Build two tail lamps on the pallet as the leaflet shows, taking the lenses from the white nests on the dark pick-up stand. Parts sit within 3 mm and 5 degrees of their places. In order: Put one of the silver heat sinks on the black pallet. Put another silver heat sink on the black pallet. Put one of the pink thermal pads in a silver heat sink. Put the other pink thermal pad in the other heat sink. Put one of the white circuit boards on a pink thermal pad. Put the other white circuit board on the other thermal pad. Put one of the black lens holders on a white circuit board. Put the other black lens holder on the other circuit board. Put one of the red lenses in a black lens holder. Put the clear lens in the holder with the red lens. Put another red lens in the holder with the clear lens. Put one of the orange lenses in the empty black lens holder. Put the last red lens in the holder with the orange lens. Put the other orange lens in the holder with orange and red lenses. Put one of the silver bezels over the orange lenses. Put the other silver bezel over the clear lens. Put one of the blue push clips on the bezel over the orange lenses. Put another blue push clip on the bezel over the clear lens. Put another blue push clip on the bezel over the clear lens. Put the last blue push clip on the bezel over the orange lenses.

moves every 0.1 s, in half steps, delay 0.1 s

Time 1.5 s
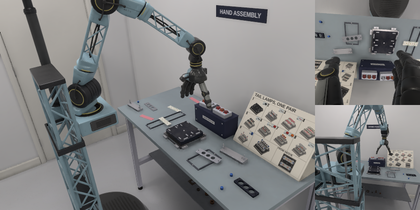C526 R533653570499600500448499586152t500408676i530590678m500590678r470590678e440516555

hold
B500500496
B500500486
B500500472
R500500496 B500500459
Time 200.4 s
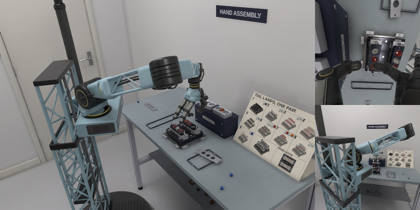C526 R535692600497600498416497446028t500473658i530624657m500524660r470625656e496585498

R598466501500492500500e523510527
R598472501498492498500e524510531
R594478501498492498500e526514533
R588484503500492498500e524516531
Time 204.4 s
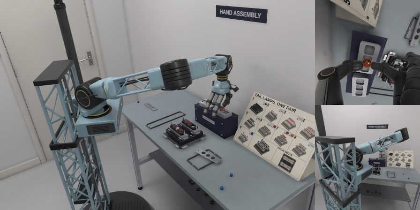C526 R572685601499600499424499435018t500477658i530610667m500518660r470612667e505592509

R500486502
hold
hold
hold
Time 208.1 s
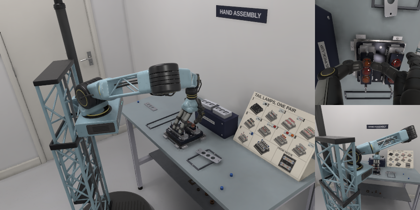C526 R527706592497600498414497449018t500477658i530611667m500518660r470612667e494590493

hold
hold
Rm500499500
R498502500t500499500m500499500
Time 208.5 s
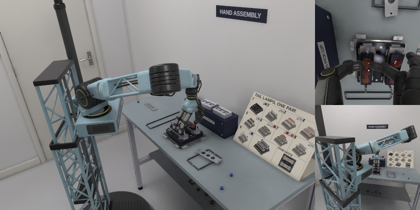C526 R527706592497600498414497449018t500477658i530610667m500518660r470612667e494590493

Rm500501500
R500500500
Rt500498500i500503498m500504500r500503498
Rt500496500i500508494m500506500r500508494
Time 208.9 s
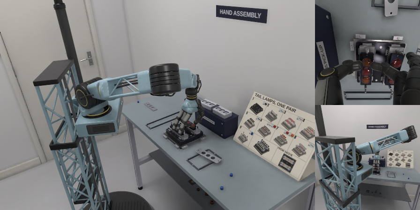C526 R527707592497600498414497449019t500476658i530611667m500518660r470612667e494590493

Rt500497500i500511493r500510492
Ri500510493r500509493
Rr500506495
Ri500502498
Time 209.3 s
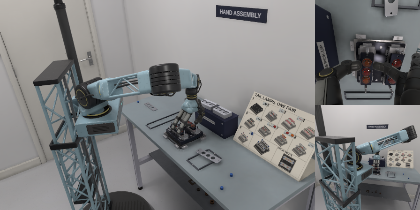C526 R527706592497600498414497449027t500473658i530622659m500524660r470621660e494590493

R500498500i500503497
R500494500i500504496r500503497
R500482500i500504496e494494498
R500468500e490486495
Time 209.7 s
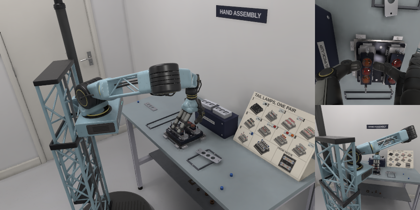C526 R527706592497600498414497449028t500473658i530622660m500524660r470621660e494589493

R498462500i500505496e488480497
R500466500e490482497
R500480500i500503497r500504496
R500492500
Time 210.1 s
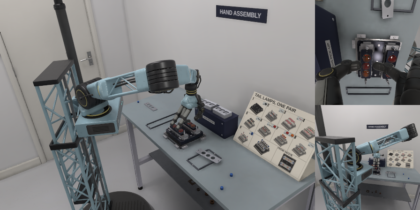C526 R527699592498600498414497450028t500473658i530624657m500524660r470622660e492586492

Ri500499500
hold
hold
R495500510t500497500i500501500m500504500
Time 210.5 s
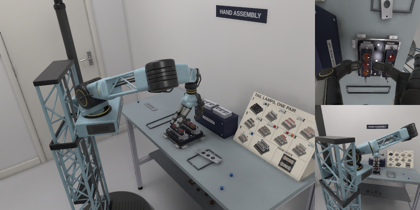C526 R527698592497600498414497449028t500473658i530624657m500524660r470622660e492585492

R487502523t500494500i500500501m500507500
R474504547t500492500i500500501m500508500
R461506566m500506500e534502544
R452508584e543506558
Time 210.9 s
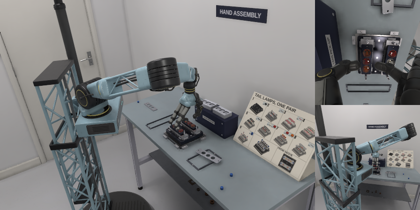C526 R524698598497600498414497450039t500468658i530625657m500530660r470622660e494585496

R445510593i500501499e548504571
R443512599502500498500e550506583
R441512599e548508585
R443512597e545510590
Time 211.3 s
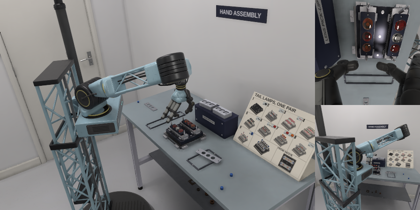C526 R514700614498600498414497450045t500465657i530623658m500533660r470622660e504586511

R443512597e543510596
R443514599e541514600
R443512597502500500500e537518602
R443512597e533520604
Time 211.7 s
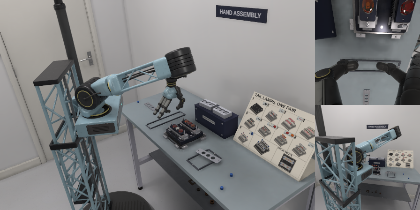C526 R500703638499600499414498450046t500464658i530623658m500533660r470622660e513588533

R443512597e526518610
R441514599e520518611
R441512599502500500500e514518613
R443512597e508520615
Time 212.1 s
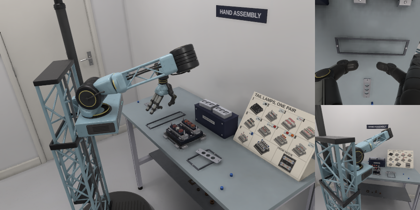C526 R487706658499600499413498450046t500464658i530623658m500533660r470622660e519591557

R443512595502500498500e502520614
R443512597e498522610
R443512597e492524610
R445514595e489524604
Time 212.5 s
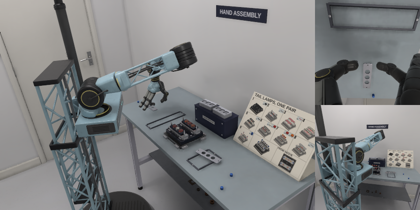C526 R474709679500600499413499450046t500464658i530623658m500533660r470622660e519596582

R447516589e483524599
R456518572e484520579
R467518552e487518557
R482514531e492514534
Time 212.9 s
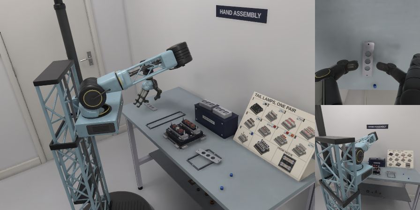C526 R463713698500600499413499450046t500464658i530623658m500533660r470622660e516601604

R493512514e497514516
hold
R500502498502500500500
hold
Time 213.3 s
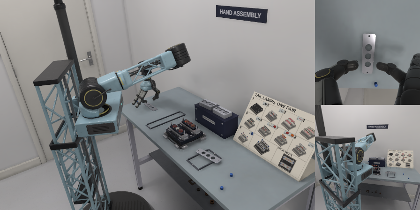C526 R460715702500600499413499450046t500464658i530623658m500533660r470622660e514603609

hold
hold
R498508498
R498518498
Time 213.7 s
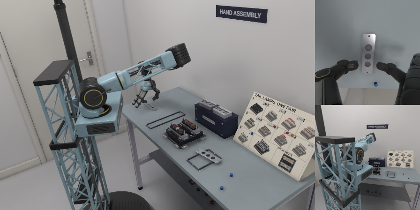C526 R460716702500600500413500450046t500464658i530623658m500533660r470622660e515603608

R498532496
R498540496
R498538496e504528504
R498532498
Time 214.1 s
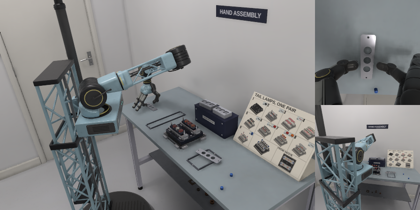C526 R460723701500600500413500450046t500464658i530623658m500533660r470622660e515606610

R500522498
R500512498
hold
hold
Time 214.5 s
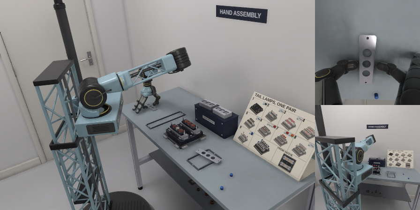C526 R459726701500600500413500450045t500464658i530623658m500533659r470622660e515610610

Rm500499501r500503497
Rt500503500m500496501
hold
Rm500496501
Rt500506501m500496501
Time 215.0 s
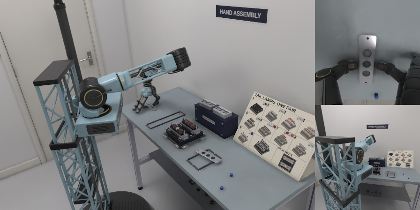C526 R459727701500600500413499450040t500466657i530623658m500530659r470621660e515610610

Rm500496501
Rt500505500m500496500
Rt500499500m500499500
Rt500500499i500499500m500497499r500501499
Ri500496504m500496499r500498502
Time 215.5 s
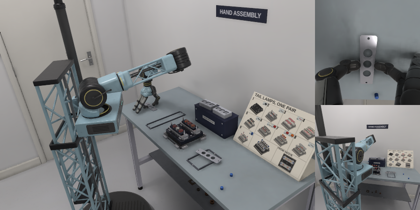C526 R460726701500600500413500450033t500470658i530623658m500527660r470621660e515610610

Rt500502499i500494505r500496503
R500502500i500495504r500495504
R500496500i500494504r500495504
R502486500
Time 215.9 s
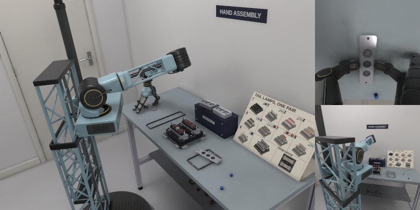C526 R459726701499600500413499450033t500470657i530619662m500526659r470619662e515610610

R502476500t500503499i500494505m500497499r500497502
R500462498t500503500i500492505e498476492
R500454500i500494504e499476490
R500462500i500500499m500496499e498478492
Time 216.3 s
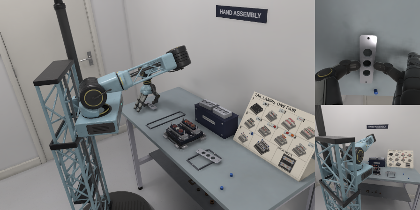C526 R459721701500600500413500450032t500470658i530613667m500525660r470611668e515606609

R498476500e498488498
Re500494498
hold
hold
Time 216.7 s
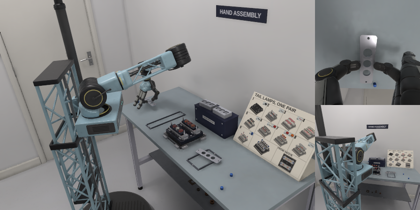C526 R459716701500600500413500450032t500470658i530607671m500525660r470609669e515603608

hold
R505494490t500502499i500507495m500497499
R513488479r500506496
R524480459i500508494r500507495
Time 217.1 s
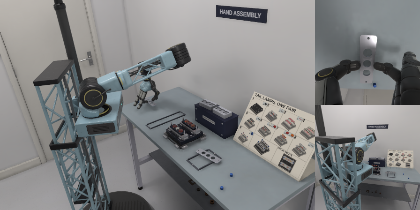C526 R460715700500600500413500450032t500470658i530609670m500525660r470609669e515603607

R535474440i500507495m500498499r500507495e516474427
R546470422i500507495r500505496e517474407
R555472411t500501499e516474393
R557476407500498500500i500504497r500502498e510472388
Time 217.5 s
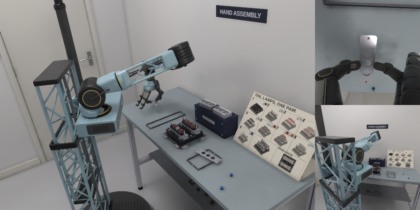C526 R469710686500600500413500450032t500470658i530615665m500526660r470615665e518598593

R557478407r500503497e504474388
R555480405498500500500i500502498r500504496e498474392
R557480405e494478388
R557480405r500506495e488478389
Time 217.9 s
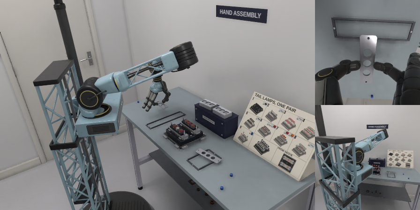C526 R481705666500600501414500449032t500470658i530617664m500525660r470613667e519592568

R557480405e482480387
R557480405e476480389
R557480405e469480394
R557482405e465482398
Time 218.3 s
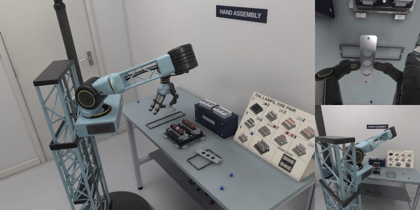C526 R493701648500600501414500449032t500470658i530614666m500525660r470614666e516587543

R557484407e461484400
R557486405498500500500e459488404
R557490405e457492408
R557494405e454496414
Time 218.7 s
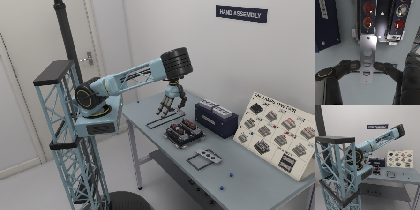C526 R507697626500600500414500449032t500470658i530614666m500525660r470614666e508584520

R557496405e452496417
R553500411e458500430
R546506422e465506442
R535514444
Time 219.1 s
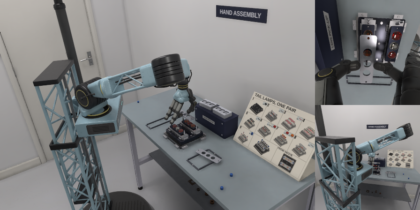C526 R519697606500600500414500449032t500470658i530614666m500525660r470614666e498584502

R522518463
R511518483
R504514494
R500508500
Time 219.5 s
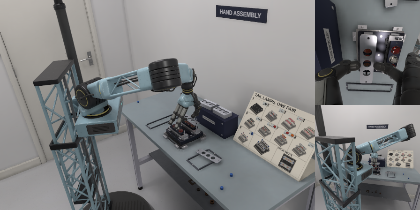C526 R523700599500600500414500449032t500470658i530614666m500525660r470614666e495586496

hold
hold
R500500500500498500500
hold
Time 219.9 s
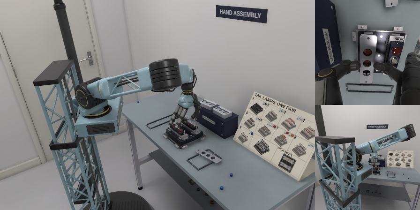C526 R523701599500600500414500449032t500470658i530614666m500525660r470614666e495586496

hold
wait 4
R498502500500502500500
R498504500
R500506500
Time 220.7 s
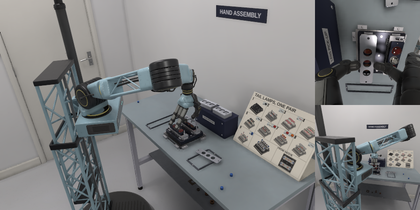C526 R523701599500600500414500449032t500470658i530614666m500525660r470614666e495587496

R500508500
R500508500
R500510500
R500510500e504512498
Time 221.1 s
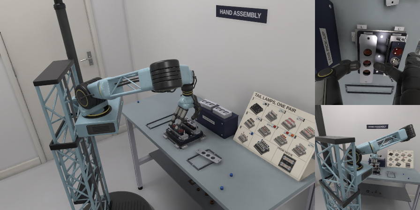C526 R523703599500600500414500449032t500470658i530614666m500525660r470614666e496587496

R500510500
R500506500
R500502500
hold
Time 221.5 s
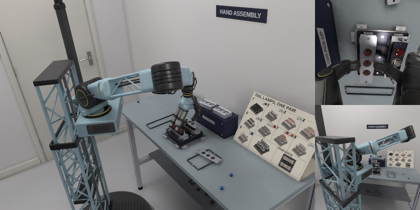C526 R523705599500600500414500449032t500470658i530614666m500525660r470614666e496589496

hold
R500500500t500501500i500503498m500499500r500503498
R500502500t500501500i500501500m500499500r500501500
Rt500499500m500501500
Ri500499501
Rt500498500m500502500r500498502
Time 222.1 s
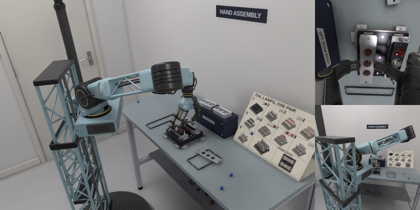C526 R523705599500600500414500449032t500470658i530615665m500526660r470614666e496589496

Rt500498500m500502500r500497503
Rt500495500i500503498m500506500r500502498
Ri500507495m500506500r500507494
Ri500507494r500510492
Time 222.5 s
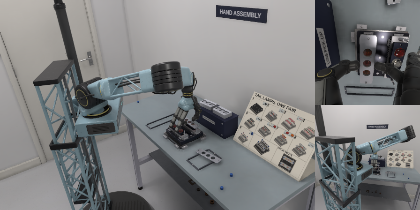C526 R523705599500600500414500449037t500468658i530615665m500528660r470612667e496589496

Ri500507494
Ri500505495r500509493
Ri500503497r500505495
Ri500502498
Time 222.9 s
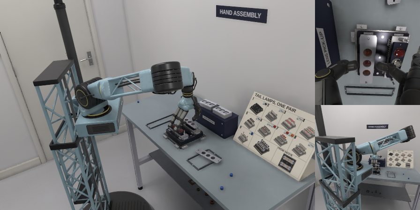C526 R523705599500600500414500449045t500465658i530623659m500533660r470621660e496589496

Rr500504496
Rr500505496
hold
hold
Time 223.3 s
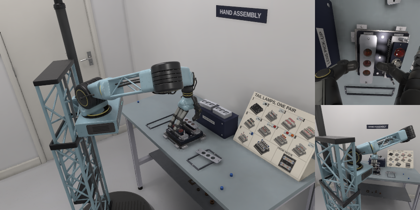C526 R523705599500600500414500449045t500465658i530625657m500533660r470621661e496589496

R500494500r500501499
R500488500
R500480498
R500472494
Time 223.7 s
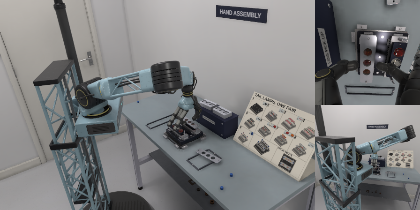C526 R523704599500600500414500449045t500464658i530625657m500533660r470625657e496588496

R505470480500498500500e479486481
R510476462500496500500e472492470
R517488439500494500500e462498456
R522498421500494500500e455504448
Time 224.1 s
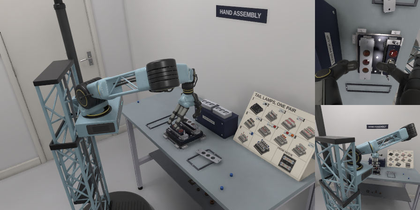C526 R524699596500600500414500448045t500464658i530625657m500533660r470625657e492585492

R527510407500494500500e449510441
R529518401500492500500e449514443
R527524401500492500500e451518445
R525530403498492500500e456522452
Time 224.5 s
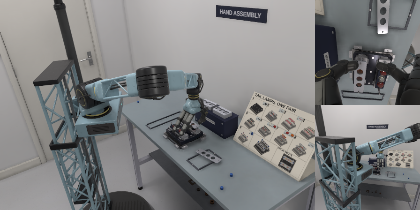C526 R530700576500600501418500443045t500464658i530625657m500533660r470625657e481587480

R527532401498494500500e458522456
R527532403498494500500e460524460
R527534407498492498500e462522464
R524534415500492498500e468524470
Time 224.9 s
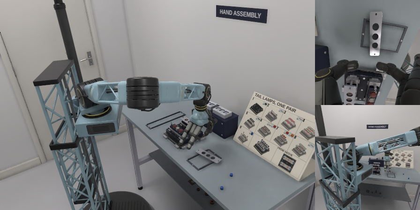C526 R536706558499600500420500439045t500464658i530625657m500533660r470625657e472593470

R520530433500496500500e477522477
R513528451498498500500e487518485
R507522472
R503512490
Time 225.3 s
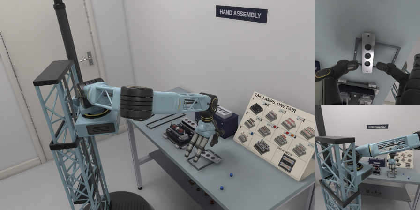C526 R541714540499600501424500435045t500464658i530625657m500533660r470625657e467598464

R500506498
hold
hold
hold
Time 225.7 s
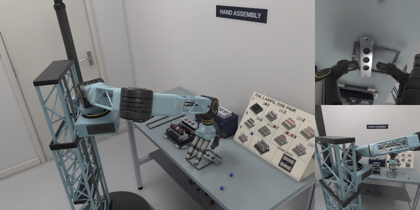C526 R542715539500600500424500435045t500464658i530625657m500533660r470625657e467598464

hold
R500506502500498500500
R498514506
R498524508
R498530508
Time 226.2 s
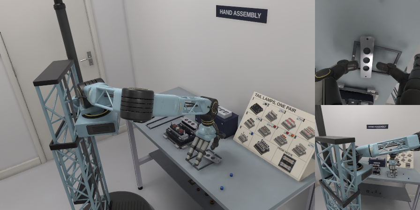C526 R541718540500600500424500435045t500464658i530625657m500533660r470625657e467599464

R498530504e506520498
R498524502e504524496
R500516502e504516498
R500510502e502504500
